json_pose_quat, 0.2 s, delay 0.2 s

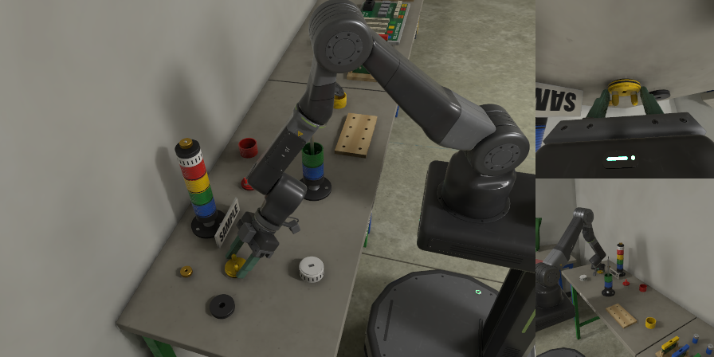R 575 304 22, 47 51 -72, -73 68 0, 55. Base. Camera 200 856 911, 31 -66 -69, -94 -34 -10
{"arm": {"position": [0.575, 0.304, 0.022], "rotation": [0.343, -0.371, 0.850, 0.149], "gripper": 0.055}, "base": [0.000, 0.000, 0.000]}

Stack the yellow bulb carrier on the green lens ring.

{"arm": {"position": [0.574, 0.303, 0.025], "rotation": [0.342, -0.371, 0.850, 0.149], "gripper": 0.045}}
